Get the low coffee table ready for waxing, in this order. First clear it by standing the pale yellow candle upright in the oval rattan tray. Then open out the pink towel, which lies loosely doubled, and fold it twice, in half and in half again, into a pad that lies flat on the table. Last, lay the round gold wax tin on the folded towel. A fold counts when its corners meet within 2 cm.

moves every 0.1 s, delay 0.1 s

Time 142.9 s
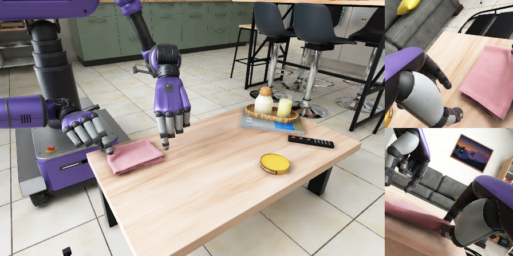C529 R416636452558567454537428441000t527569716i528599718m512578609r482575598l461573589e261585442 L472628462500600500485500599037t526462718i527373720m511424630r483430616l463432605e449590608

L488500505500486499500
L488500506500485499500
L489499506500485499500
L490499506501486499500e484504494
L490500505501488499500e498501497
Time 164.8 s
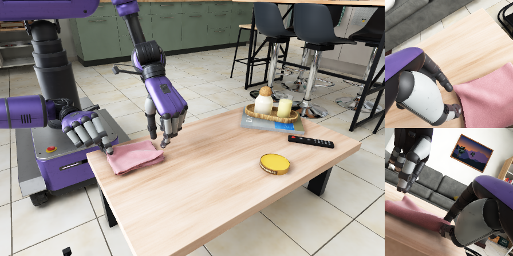C529 R416636452558567454537428441000t527569716i528599718m512578609r482575598l461573589e261585442 L466627460484599504431486571021t526452718i528384719m510424629r483429615l463432604e437595594

L497502502502490502500i501500500e506498490
L496504501501491503500m499500500e502499490
L496505501501493502500m498500500e503499492
L498507501501495501500i501500500e507498495
L498509500501497501500m498500500e509498497
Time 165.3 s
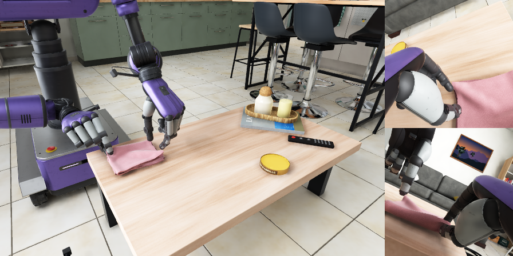C529 R416636452558567454537428441000t527569716i528599718m512578609r482575598l461573589e261585442 L463629461479598502419482556021t526452718i529384719m509424630r483429615l463432604e438594593

L498510500m499500500e506499498
L499507500500500500500m500499500e503499498
L499503500i499499500m501500500
Lm501500500
Li498500500
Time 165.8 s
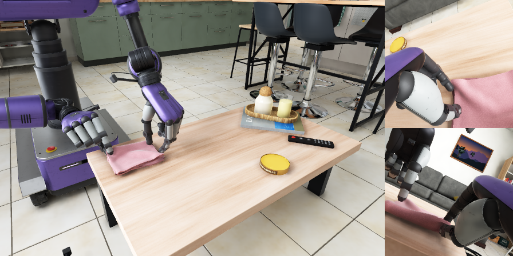C529 R416636452558567454537428441000t527569716i528599718m512578609r482575598l461573589e261585442 L463633460478598502418481554022t526452718i531384719m508424630r483429615l463432604e439594594

hold
hold
L503500504499495502500i499500500m501500500
L505501507498492503500i498501500
L504503506498494503500
L501505502i498501500m501500500
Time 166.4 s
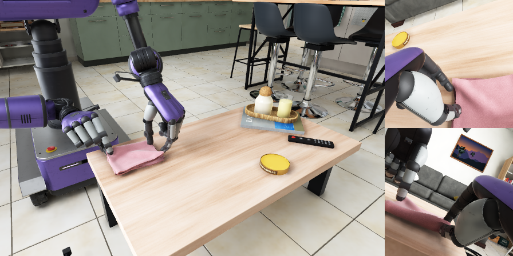C529 R416636452558567454537428441000t527569716i528599718m512578609r482575598l461573589e261585442 L464634461476597499415479549022t526452718i528383720m510424630r483429615l463432604e437594595

L498504498
L497503498
L498502498
L498503499m499499500
L499502499
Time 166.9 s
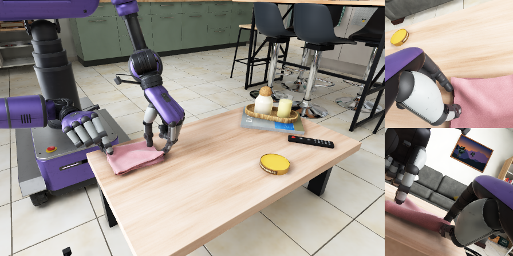C529 R416636452558567454537428441000t527569716i528599718m512578609r482575598l461573589e261585442 L463637461475597498415478547022t526452718i527384720m511424630r483429615l463432604e436595596

L499502500m500500501
hold
hold
hold
Li499501500
Lt500504500i499497500
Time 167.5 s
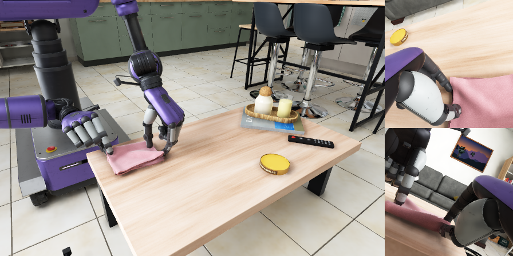C529 R416636452558567454537428441000t527569716i528599718m512578609r482575598l461573589e261585442 L463637461475597498415479548022t526452718i527384720m511424630r483429615l463432604e436595596

L499500502499502499500t500506500i499493500
L498500503499505499500i499492499
L497500504499507498500
L498500503499506498500i499495500
L498500503499504499500
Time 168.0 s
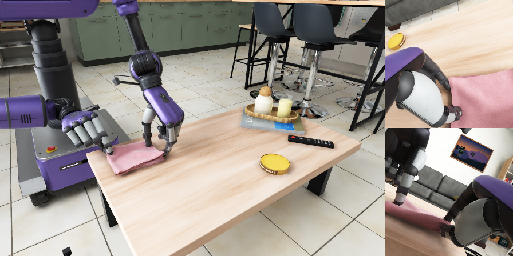C529 R416636452558567454537428441000t527569716i528599718m512578609r482575598l461573589e261585442 L462638462477597499418481554031t526458718i526377719m511424630r483429615l463432604e437595598

hold
hold
Lt500496499i500501500m500500499
Lt501493499i501505500m500500495r500500496l501499497
Lt500491498i501507499m500501494r500500495l501499495
Lt500493499i500506499m500501494r500500495
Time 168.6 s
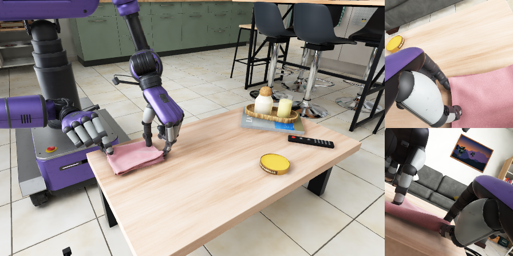C529 R416636452558567454537428441000t527569716i528599718m512578609r482575598l461573589e261585442 L462638462477597499419482556027t527455717i527377719m511424629r483429614l463431603e438594601

Lm500500494r500500495l501499496
Lt500499500i500500501m500500494r500499495l501499496
L500499500500501500500t500501501i500499501m500500495r500499495l501499496
Lm500500497l500499497
L500499501t500503501i500498500m500500501r499500501l501500500
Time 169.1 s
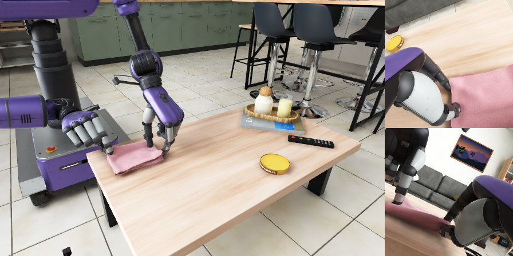C529 R416636452558567454537428441000t527569716i528599718m512578609r482575598l461573589e261585442 L462638462477597499420482556019t527449717i527382719m511425618r483429606l463430596e438594601

Lt499507500i499496500m500502505r499499506l501503505
Lt499510500i499494500m500499512r500500507l501503506
Lt499509500r500499506l501503505
Lt500506501i499497501r500500504l500500503
Li500498501r500500503l500500503
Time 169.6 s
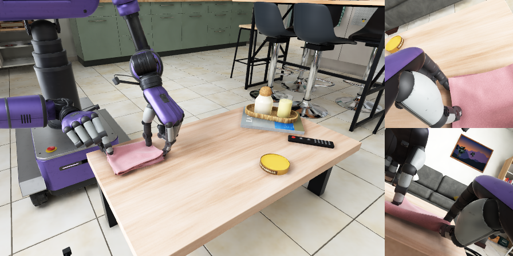C529 R416636452558567454537428441000t527569716i528599718m512578609r482575598l461573589e261585442 L462638462477597499420482557032t526459717i526377719m511424628r483429612l463432601e438594601

Lt501500500r500501503l500499502
Ll500499502
L499500501
Li499498500
hold
hold
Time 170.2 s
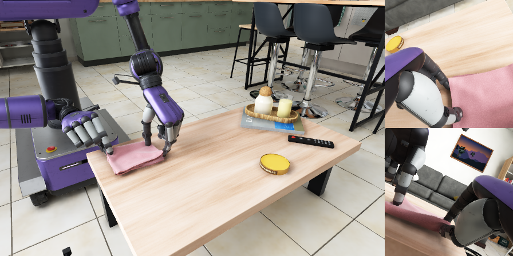C529 R416636452558567454537428441000t527569716i528599718m512578609r482575598l461573589e261585442 L462637462477597499420482557035t526461718i526376720m511424629r483430616l462431605e438594601

L500498500
L500495501
L502492502
L503490503498500500500i500501500
L505490505497504499500
L506492508495508497500
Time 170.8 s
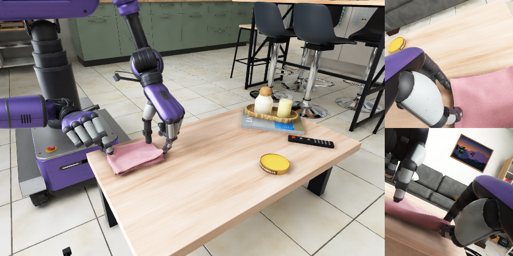C529 R416636452558567454537428441000t527569716i528599718m512578609r482575598l461573589e261585442 L463634463477597497420483558035t527461718i526375720m511424630r483430616l462431605e439594601

L508492508493511497500
L506493509492513498500
L505494508491514498500e522488533
L503496507491513498500e521487533
L501498505492512499500
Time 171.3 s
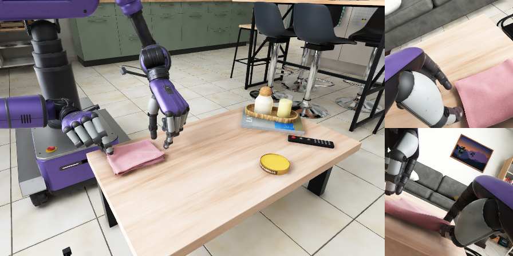C529 R416636452558567454537428441000t527569716i528599718m512578609r482575598l461573589e261585442 L467631466482598490435495576035t527461717i526375720m511424630r483430616l462431605e448590617

L499499503493509500500
L500499502496505500500
hold
hold
L499500500
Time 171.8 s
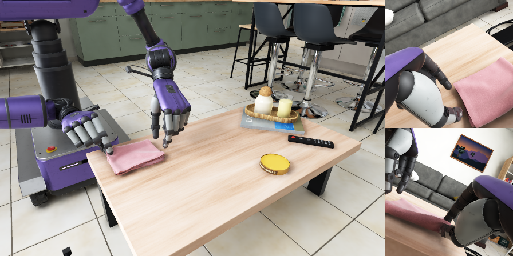C529 R416636452558567454537428441000t527569716i528599718m512578609r482575598l461573589e261585442 L467631467481597486444502583035t527461717i526375720m511424630r483430616l462431605e454585627

hold
hold
L500504500502498504500
L501509498504496508500
L501511497505496508500
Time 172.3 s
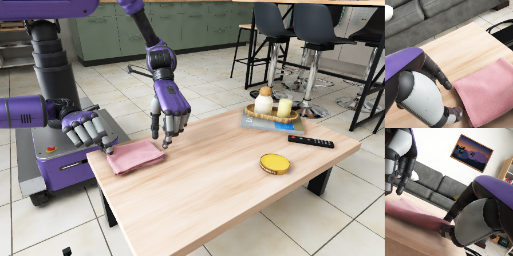C529 R416636452558567454537428441000t527569716i528599718m512578609r482575598l461573589e261585442 L467632467478597487442498582035t527461717i526375720m511424630r483430616l462431605e453585626

L500510497505497505500
L498507497503499502500
L497506498501501499500
L497503499498504497500
L496502500496506497500
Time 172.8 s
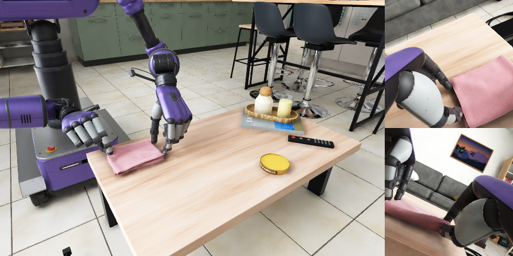C529 R416636452558567454537428441000t527569716i528599718m512578609r482575598l461573589e261585442 L466637465472596492441489580035t527461717i526375720m511424630r483430616l462431605e454587619

L497503501495504497500
L497504502494501497500
L497505503494500497500
L498505503495500497500
L498503502497500498500
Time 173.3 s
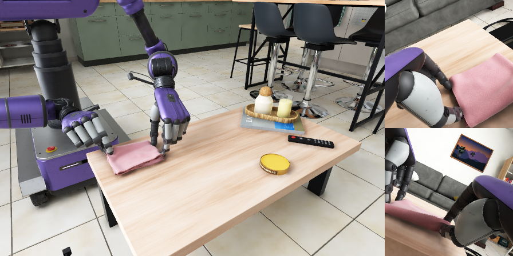C529 R416636452558567454537428441000t527569716i528599718m512578609r482575598l461573589e261585442 L465639465477596485446500584035t527460717i526375720m511424630r483430616l462431605e452586626

hold
Lt499500500
hold
L500499500i500501499
hold
hold
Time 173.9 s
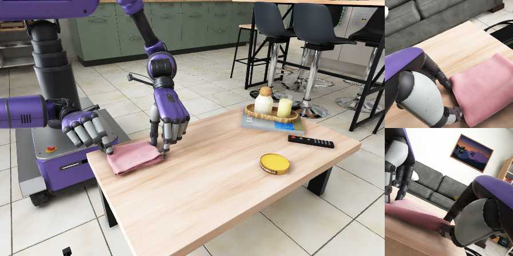C529 R416636452558567454537428441000t527569716i528599718m512578609r482575598l461573589e261585442 L465639466478596484446501584034t527460717i526376719m511424630r483430616l462431605e451586628

Lt499500501
Lt499503501i500496501
L499500501500500500500t499511500i500490500
L499502500501500501500t499512500
Lt500512500i500495500
hold
L500501501t500507500i500499501
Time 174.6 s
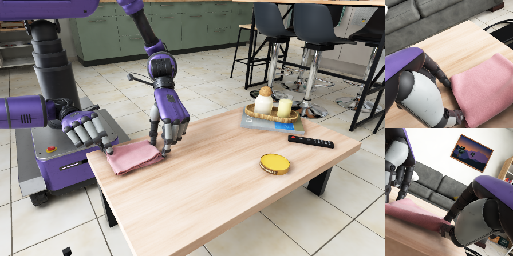C529 R416636452558567454537428441000t527569716i528599718m512578609r482575598l461573589e261585442 L465639465476596485446500584047t526469718i527367719m511424630r483430616l462431605e451586627

hold
L500501500t499502499i499499500
Lt499500500
Lt499499500i499498500
Lt500501500i500499500
Lt500498500i500501500m500500499r500500498l501500499
Lm500500498r500500497l501500498
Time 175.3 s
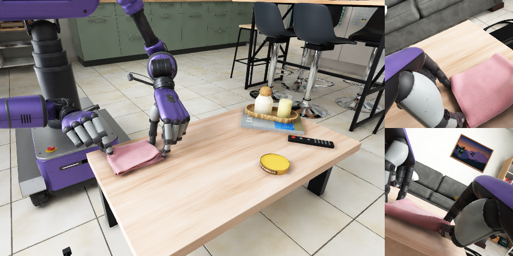C529 R416636452558567454537428441000t527569716i528599718m512578609r482575598l461573589e261585442 L464640465477596485446500584053t526475717i526367719m511424630r483430616l462431605e451586627

hold
L500499500t500498500
L500497500t500499500i500498500m499500501r500500501l500500501
L500494501i500496500m499500502r500500502
L501491501i500495500m500500502
L502488501501500499500i500497500l500500501
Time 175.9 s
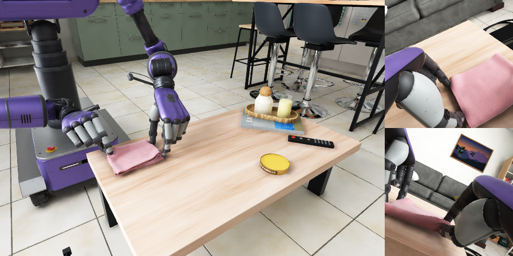C529 R416636452558567454537428441000t527569716i528599718m512578609r482575598l461573589e261585442 L465639465477596485446500584052t526473717i526366719m511424629r483430615l463431603e451586627

L502487501
L504485502503502497500
L506483502504505495500
L508481502504508493500
L509482503505510492500
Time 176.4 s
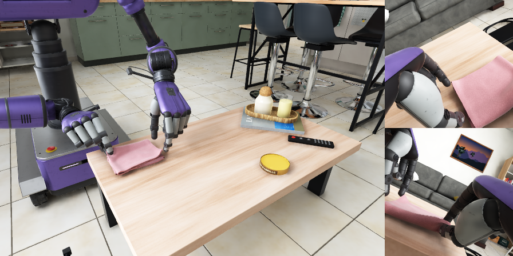C529 R416636452558567454537428441000t527569716i528599718m512578609r482575598l461573589e261585442 L467632466481597488448500585053t526473717i526363719m511424630r483430616l462431604e456585625

L509484503505509493500
L509485501503508494500
L505491501502505497500
L502497501501502499500
hold
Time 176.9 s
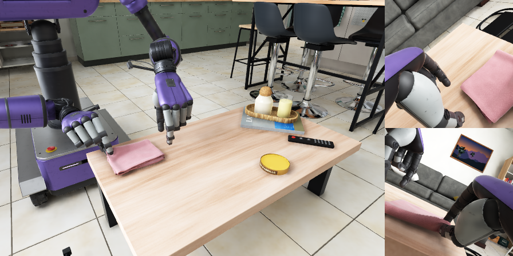C529 R416636452558567454537428442000t527569716i528599718m512578609r482575598l461573589e261585442 L472624468492600497460500592053t526473717i526363719m511424630r483430616l462431604e467580621

hold
R498498502
R497497504t500504498i501495498m500499503r500499502l501499502
R496497506t499485501i499513501m500499507r500499506l502496508
R496497507t499469502i498527502m499498517r500496514l501498509
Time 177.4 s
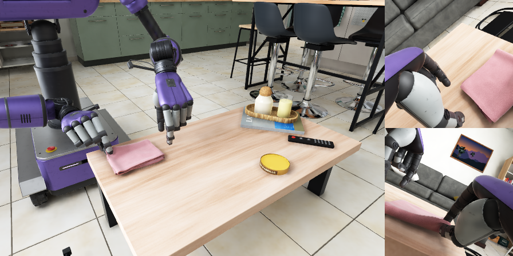C529 R416636453558567454537428441000t527568716i528599718m512578610r482575598l461573589e260585442 L472625468492600497461500592053t526473717i526363719m511424630r483430616l462431604e468580621

R496497507t499467502i498529502m499499511r500498508l501497511
R496496507t500480501
R495498508t499484501m500500504r500500504l501498505
R494499509t500486501m500499506r500498505l501500502
R494499509t499486501m500500504r500500504e500500501
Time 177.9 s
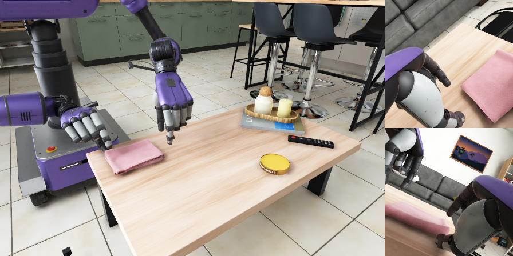C529 R414634456558567454537428441036t527541717i526630720m511576625r482571611l462568603e259586444 L472625468492600497461500592053t526473717i526363719m511424630r483430616l462431604e467580621

R494498509t499486501m500501503r500500502e501500500
R494497509t499487501
R494495509t499488501
R495492508r500500501
R497489505
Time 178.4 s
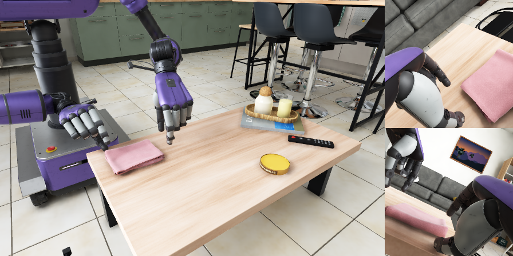C529 R411631460558567454537428441046t526531717i526630720m511576630r482571615l463568604e258586445 L472625468492600497461500592053t526473717i526363719m511424630r483430616l462431604e467580621

R500485501503500502500t500498500
R502481495506500504500t500507500e500494489
R504477489510499507500t501509500e501490481
R505476484512498509500e501487475
R508481479511495510500e501482468
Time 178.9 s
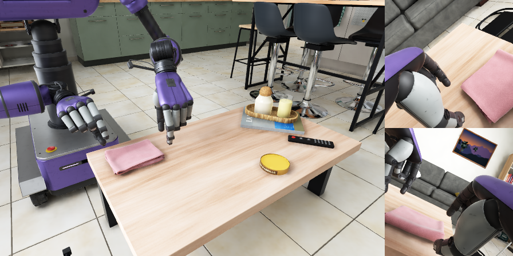C529 R410624460554574460542436436047t526530718i526630720m511576630r483570616l463568604e257584441 L472624468492600497461500592053t526473717i526363719m511424630r483430616l462431604e468580621

R510489476509492511500e502478463
R511496472508491511500e503474460
R512498471507490511500e504471460
R512500470505490511500e506468460
R512502471505489511500e509467461
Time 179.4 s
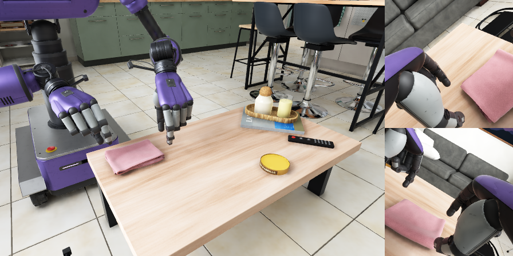C529 R415621448539590482562460433044t527533718i526631720m511576630r483570616l463568604e258573423 L472624468492600497461500592053t526473717i526363719m511424630r483430616l462431604e467580621

R512503470504489511500e512466462
R513503469503489511500e515464465
R513503471503489511500e518463468
R513503472503489511500
R512503474502490510500
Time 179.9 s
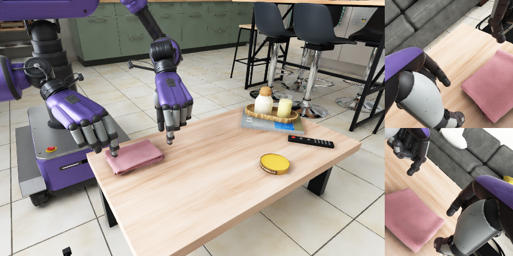C529 R421623434520598495582481446044t527533718i526631720m511576630r483570616l463568604e266554404 L472624468492600496461500592053t526473717i526363719m511424630r483430616l462431604e467580621

R511502477501492509500
R508501481500493507500
R507501484499495505500
R505501488499496503500e512487494
R503501492500497502500
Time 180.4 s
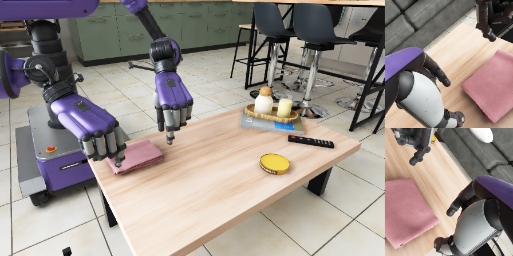C529 R425625424503600500592498460044t527533718i526631720m511576630r483570616l463568604e276541395 L472625468492600497461500592053t526473717i526363719m511424630r483430616l462431604e467580621

R501500495
hold
R500499500499501499500
hold
hold
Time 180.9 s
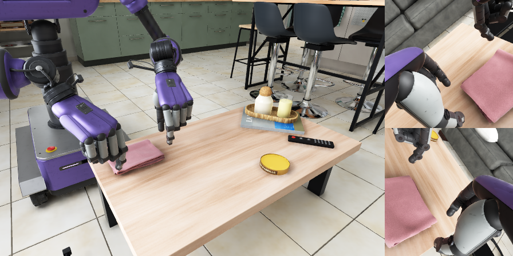C529 R426626421500600500593500462044t527533718i526631720m511576630r483570616l463568604e278538393 L472625468492600497461500592053t526473717i526363719m511424630r483430616l462431604e467580621

hold
hold
R499500501
R499501502
hold
hold
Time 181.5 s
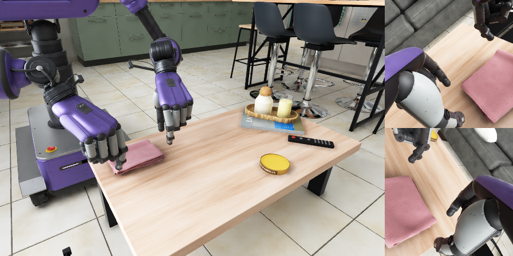C529 R425626421501600500593499462044t527533718i526631720m511576630r483570616l463568604e278538394 L472624468492600497461500592053t526473717i526363719m511424630r483430616l462431604e467580621

hold
R500503502
R500508504
R499514505
R499517504
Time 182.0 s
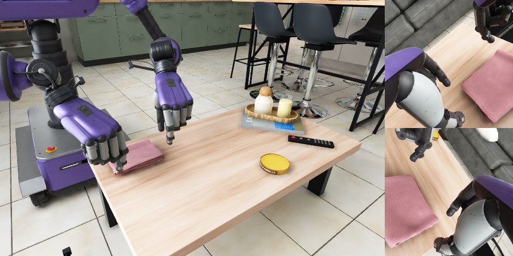C529 R426629422500600500593500462044t527533718i526631720m511576630r483570616l463568604e278539394 L472625468492600497461500592053t526473717i526363719m511424630r483430616l462431604e467580621

R498517503
R497515503
R497512503
R498508503e502503502
R498504504e503501501
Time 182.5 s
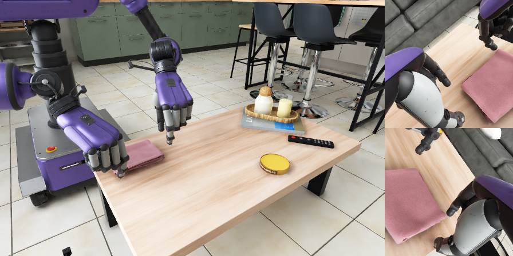C529 R425637424500600500593500462044t527533718i526631720m511576630r483570616l463568604e278544397 L472624468492600497461500592053t526473717i526363719m511424630r483430616l462431604e467580621

R497501504e502502502
R496500505
R496500505
R497500506
R497499505
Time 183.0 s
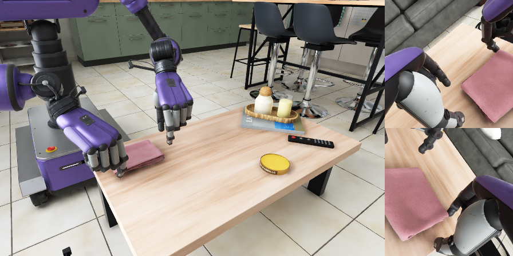C529 R423638426501600499592499462044t527533718i526631720m511576630r483570616l463568604e277545398 L472625468492600497461500592053t526473717i526363719m511424630r483430616l462431604e467580621

R497499504
R497499504
hold
R499499502
hold
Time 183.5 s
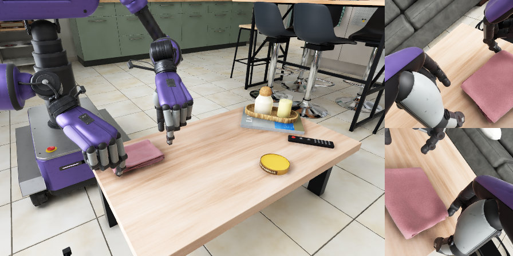C529 R422638428501600499592499462044t527533718i526631720m511576630r483570616l463568604e276545398 L472625468492600497461500592053t526473717i526363719m511424630r483430616l462431604e467580621

hold
R499499501
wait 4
R500493500t500508500i500491500
R501486500t500512500i500487500
R501478499t500506500i500494500
R500475502500500501500t500506499i500494499m500500499r500500499l501500499e507489494
R498478509500505501500m499500500r500499500l501500500e509496499
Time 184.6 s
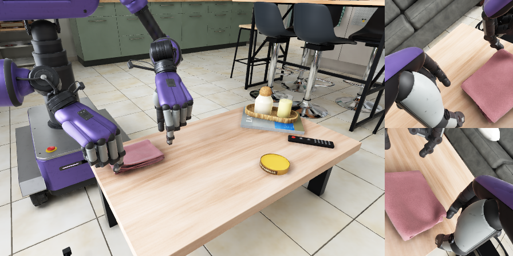C529 R422633427501600499592499462030t527542718i527621720m511576630r483570616l463568604e276544397 L472624468492600497461500592053t526473717i526363719m511424630r483430616l462431604e467580621

R495484518500511501500t500506499i500493499m500500499r500500499l500500499e512508507
R493493525500515501500t501511498i501489498m500500495r500501495l500501496e515519516
R493499526499516501500t501516496i501484496m500499494r500500495l501501495e518522520
R493501527499516502500t499496501i499503501m500500502r500500502l501499502e521522523
R493501527499516502500i498510502m500500504r500500504l500500503e522521523
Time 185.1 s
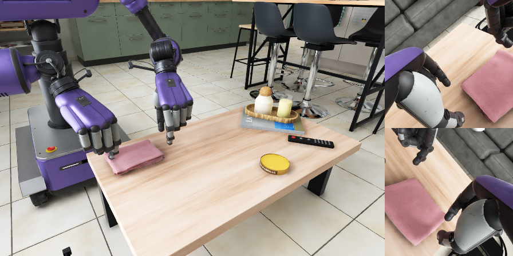C529 R420626436502600500583499444010t527556715i528608717m511576625r483571611l463569600e280548401 L472625468492600497461500592053t526473717i526363719m511424630r483430616l462431604e468580621

R494501524499515502500l500500503
R495501521499512502500t500497501i500503501m499500502r500500501l500500501
R496501517500510502500
R497501515500508502500m499500501
R497501511500506502500
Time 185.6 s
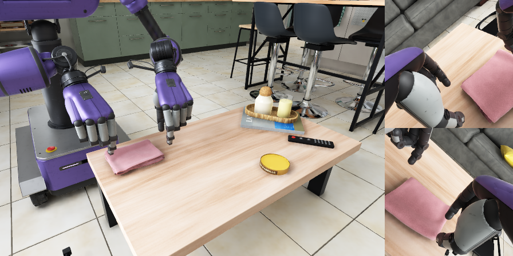C529 R417626447502600500566499424025t526546718i527618720m511576630r483570615l462568604e287559412 L472624468492600497461500592053t526473717i526363719m511424630r483430616l462431604e468580621

R498500509499504501500
R499499504499502501500
Ri500500499m499500500
R500500500500500501500i501500500
Ri501500500
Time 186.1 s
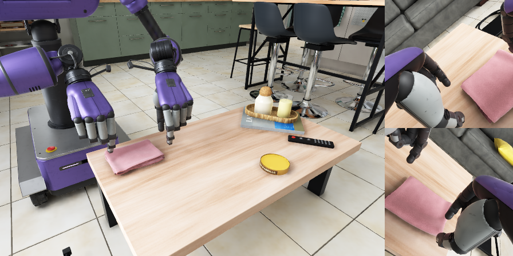C529 R416626451501600499560499420024t526546718i527617720m510576630r483570615l462568604e291561416 L472624468492600497461500592053t526473717i526363719m511424630r483430616l462431604e467580621

Rm499500500
R500503500
R500508499i501500500m498500500e499499499
R500512498
R501513498i501500500
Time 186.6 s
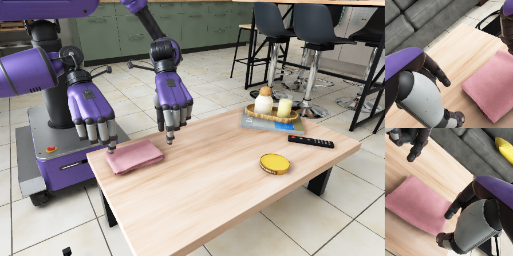C529 R416628450500600499560500420024t526546718i529617720m509576630r483570615l462568604e291561416 L472624468492600497461500592053t526473717i526363719m511424630r483430616l462431604e467580621

R501512499i501500500
R500510499
R499506501
R499504502i499501500m501500500
R498502504i498501500
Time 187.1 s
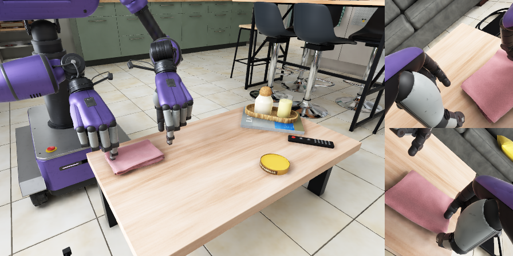C529 R417635450500600500560500420024t526546718i532617720m508576630r483570615l462568604e290563417 L472625468492600497461500592053t526473717i526363719m511424630r483430616l462431604e467580621

R497501505m501500500
R496500506i498500500m501500500
R496499506i498499500
R496499506i497499500e500500499
R496499505i497498499e501499499
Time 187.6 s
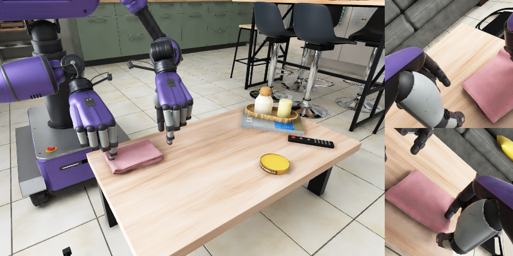C529 R415635452500600499560499420025t526546718i529619720m510576630r483570615l462568604e289564418 L472625468492600497461500592053t526473717i526363719m511424630r483430616l462431604e467580621

R497500504i496498499m501501500
R498500503
hold
hold
hold
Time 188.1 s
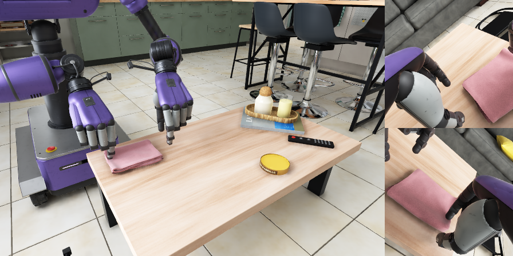C529 R414636454500600499560499420025t526546718i526618719m511576629r483570615l462568604e289564418 L472625468492600497461500592053t526473717i526363719m511424630r483430616l462431604e467580621

hold
R500499500t500505500i500495500
R501499499t500506500
R502499498499500499500t500506500i501494500
R502500498t500505500i501494500
R501500499499500499500t500505500i500494500
R501500498t500505500i500494500
